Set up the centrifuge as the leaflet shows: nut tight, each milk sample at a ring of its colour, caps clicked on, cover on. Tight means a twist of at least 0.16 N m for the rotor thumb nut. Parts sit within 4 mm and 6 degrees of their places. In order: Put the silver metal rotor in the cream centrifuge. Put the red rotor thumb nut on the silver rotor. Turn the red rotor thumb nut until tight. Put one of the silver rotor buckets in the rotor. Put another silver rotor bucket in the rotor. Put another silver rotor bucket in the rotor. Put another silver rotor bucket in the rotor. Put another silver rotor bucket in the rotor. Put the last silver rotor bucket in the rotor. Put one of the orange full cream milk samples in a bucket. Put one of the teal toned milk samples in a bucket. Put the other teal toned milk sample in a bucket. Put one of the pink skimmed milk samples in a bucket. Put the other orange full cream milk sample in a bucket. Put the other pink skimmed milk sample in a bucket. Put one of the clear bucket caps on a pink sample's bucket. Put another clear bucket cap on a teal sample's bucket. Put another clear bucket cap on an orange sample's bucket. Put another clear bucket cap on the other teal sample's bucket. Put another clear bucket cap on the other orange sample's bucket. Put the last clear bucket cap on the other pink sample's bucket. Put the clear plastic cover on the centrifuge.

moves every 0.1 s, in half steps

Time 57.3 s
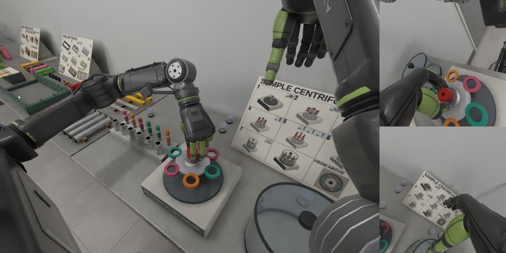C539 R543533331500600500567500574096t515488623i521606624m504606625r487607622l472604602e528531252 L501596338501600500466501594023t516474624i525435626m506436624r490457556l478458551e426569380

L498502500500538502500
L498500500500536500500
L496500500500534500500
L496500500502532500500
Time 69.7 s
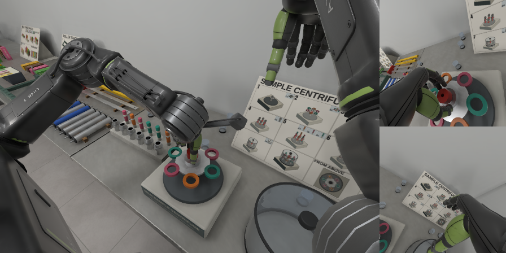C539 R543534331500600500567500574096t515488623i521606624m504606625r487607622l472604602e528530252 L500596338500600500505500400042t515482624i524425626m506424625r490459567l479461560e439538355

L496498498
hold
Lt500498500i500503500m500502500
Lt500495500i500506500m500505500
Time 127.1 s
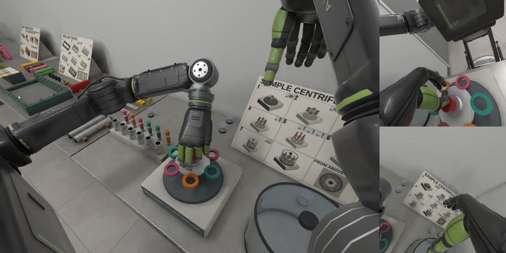C539 R542533330500600500567500574096t515488623i521606624m504606625r487607622l472604602e528531252 L499595334500600499524501597012t521452616i524425625m506424625r490460566l479461560e439567369

L514516533502442500500t483559505e457502543
L512516535502426500500t483558505
L510516535502412500500t482557505
L508518538502404500500t480556504e423490551
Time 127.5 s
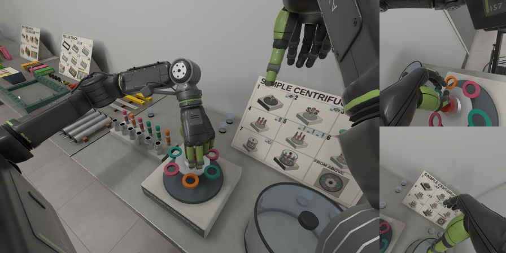C539 R543533330500600500567500574096t515488623i521606624m504606625r487607622l472604602e528530252 L500595333500600499467501595015t524454618i524425625m506424625r490460566l479461560e429567379

L506516536502402500500t478555503
L502518536502402500500t476554502
L502518536500402500500t476550500
L500518534500404500500t476541498e454440507
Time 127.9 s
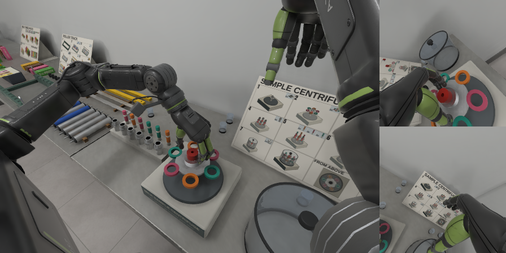C539 R543534332500600500567500574096t515488623i521606624m504606625r487607622l472604602e528530253 L500598339499600500413499550064t505504622i524425625m506425625r490460566l479461560e415560385

L498500504498408498500t501492500
L497496492500410500500t510478503
L495496490500410500500t511478503
L496496494502410500500t507487501
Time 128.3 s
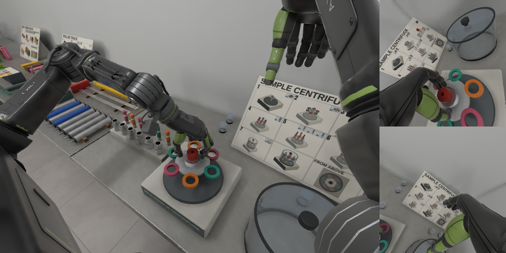C539 R543533331500600500567500574096t515488623i521606624m504606625r487607622l472604602e528530251 L500597338499600500401499486046t513485624i524425625m506425625r490460566l479461560e413545381

L498496500500406500500e539442447
L500498502500404500500
L498498502500406500500
L496496498502406500500e560468432
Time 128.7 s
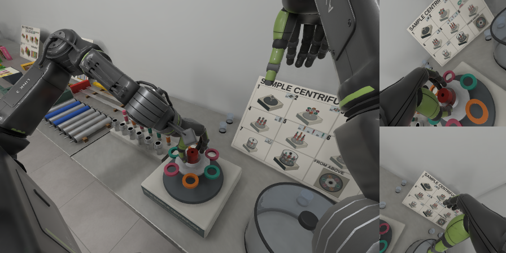C539 R543534331500600500567500574096t515488623i521606624m504606625r487607622l472604602e528530252 L500598338500600499433499426042t515482624i524425625m506425625r490460566l479461560e422535369

L496498496502404500500
L496498496500410500500e563512448
L496498498500424500500e556542474
L496500500500440502500
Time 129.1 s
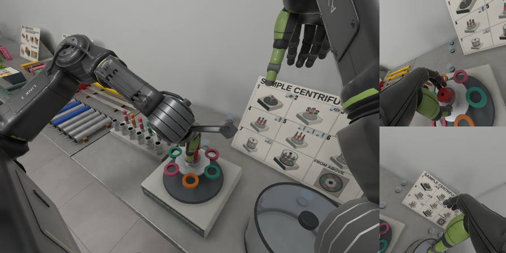C539 R543534331500600500567500574096t515488623i521606624m504606625r487607622l472604602e528530252 L500597338501600500482500402042t515482624i524425625m506425625r490460566l479461560e435536359

L496500500500454500500
L496498498500470500500
hold
hold
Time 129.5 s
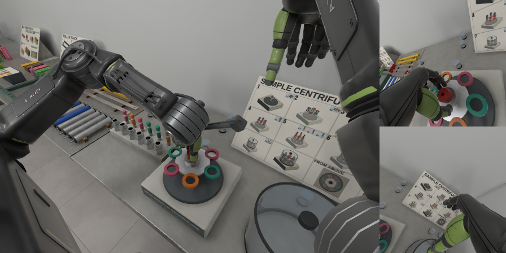C539 R543534331500600500567500574096t515488623i521606624m504606625r487607622l472604602e528530252 L500597338500600500506500400042t515482624i524425625m506425625r490460566l479461560e439538356

hold
hold
Lt500496500i500504500m500505500
hold
Lt500496500i500505500m500505500
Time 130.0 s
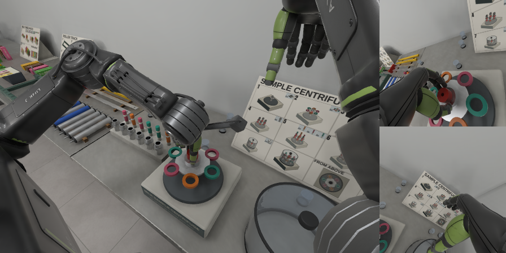C539 R543534331500600500567500574096t515488623i521606624m504606625r487607622l472604602e528530252 L500597338500600500505500400035t515479625i524428625m506429625r490460566l479461560e439538356

Lt500495500i500504500m500505500
Li500504500m500505500
Lt500495500i500504500m500505500
Lt500500499i500505500m501500500
Lt501489497i499504499m500505498r500500499l500500499
Lt502477493i498509497m500511495r500500497l500500497
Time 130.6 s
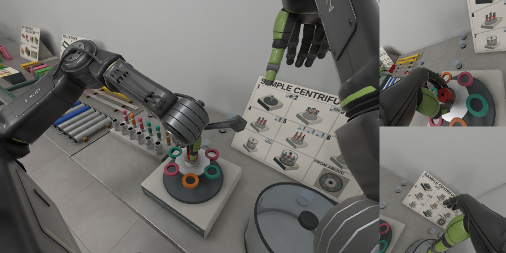C539 R543534331500600500567500574096t515488623i521606624m504606625r487607622l472604602e528530252 L500597338500600500505500400028t515476624i524433626m507433626r490460566l479461560e439538356

Lt503474492i498511497m499512495
Lt502478493i499510497m499511496r500500497l501500497
L498500500r500500497l501499497
L498500500500504500500
